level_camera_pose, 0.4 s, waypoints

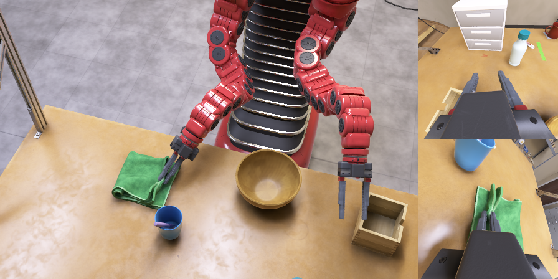R -148 1375 856, -56 60 -57, -82 -53 24, 7. L 371 1208 639, -4 57 -82, -100 0 5, 47. Camera 1409, 0 81 59, 100 0 0
R463844464444560443418447524007 L593802410496557418400500505047

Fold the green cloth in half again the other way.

R465843463444560443418447524004
